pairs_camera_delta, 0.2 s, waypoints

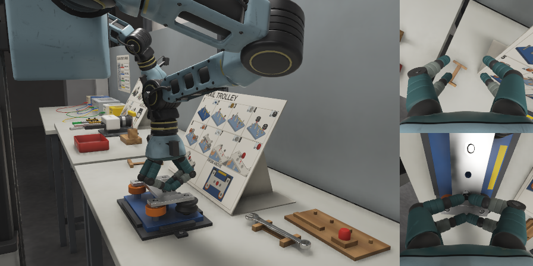R -71 135 800, 5 99 12, 86 -10 50, 5, tips 19 -10 110, 19 11 110, -19 6 108, -19 -6 108. L -125 -109 1230, 30 80 52, 77 12 -63, 56, tips 19 36 131, 19 -36 131, -19 -36 131, -19 36 131. Base. Camera 353, 0 -98 -19

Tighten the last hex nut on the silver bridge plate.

R: position x=-13 y=+2 z=-5 rotation rx=+0.1 ry=+35.9 rz=+6.5 grip=-5 thumb thumb_x=+0 thumb_y=+5 thumb_z=-3 index index_x=+0 index_y=-8 index_z=-5 middle middle_x=+0 middle_y=-3 middle_z=-2 ring ring_x=+0 ring_y=+3 ring_z=-2 | L: position x=+0 y=+0 z=+0 rotation rx=+0.1 ry=+0.0 rz=+0.0 thumb thumb_x=+0 thumb_y=+0 thumb_z=+0 index index_x=+0 index_y=+0 index_z=+0 middle middle_x=+0 middle_y=+0 middle_z=+0 ring ring_x=+0 ring_y=+0 ring_z=+0 | base forward=+0 left=+0 turn_left=+0.0
